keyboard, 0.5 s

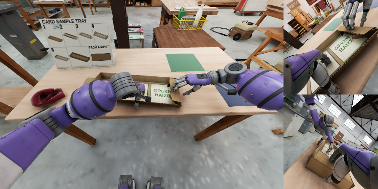R 205 385 324, -44 90 6, -89 -44 11, 49, tips 14 15 124, 21 78 125, 4 80 126, -13 79 122. L -12 416 293, -2 100 -4, -31 -4 -95, 81, tips 15 1 124, 21 -94 125, 4 -95 125, -13 -95 122. Base. Camera 1275, 0 78 62, 100 0 0

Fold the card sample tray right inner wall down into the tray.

R> a8 r13 j3 index 0 2 0 middle 1 -1 0 L> middle 1 1 1
